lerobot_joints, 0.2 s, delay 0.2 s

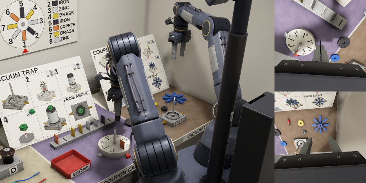R joints 12 38 -17 46 -8 89 -26, 545 -471 242, 0 0 -100, 0 -100 0, 50. L joints -34 48 -5 84 -16 60 63, 478 -26 117, 0 0 -100, 39 -92 0, 2. Torso joints 505. Base. Camera -566 938 930, 62 -64 -45, -70 -71 5
{"right_j1.pos": 12.5, "right_j2.pos": 37.5, "right_j3.pos": -16.8, "right_j4.pos": 46.0, "right_j5.pos": -7.7, "right_j6.pos": 88.8, "right_j7.pos": -25.7, "right_grip.pos": 45, "left_j1.pos": -33.7, "left_j2.pos": 47.6, "left_j3.pos": -4.5, "left_j4.pos": 83.8, "left_j5.pos": -15.9, "left_j6.pos": 59.7, "left_j7.pos": 62.9, "left_grip.pos": 2, "t1.pos": 504.6, "forward.pos": 0.0, "left.pos": 0.0, "turn_left.pos": 0.0}

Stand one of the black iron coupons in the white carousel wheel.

{"right_j1.pos": 12.5, "right_j2.pos": 37.6, "right_j3.pos": -16.8, "right_j4.pos": 45.9, "right_j5.pos": -7.7, "right_j6.pos": 88.8, "right_j7.pos": -25.7, "right_grip.pos": 45, "left_j1.pos": -38.8, "left_j2.pos": 37.8, "left_j3.pos": -8.8, "left_j4.pos": 106.5, "left_j5.pos": -15.2, "left_j6.pos": 47.7, "left_j7.pos": 84.2, "left_grip.pos": 0, "t1.pos": 504.7, "forward.pos": 0.0, "left.pos": 0.0, "turn_left.pos": 0.0}
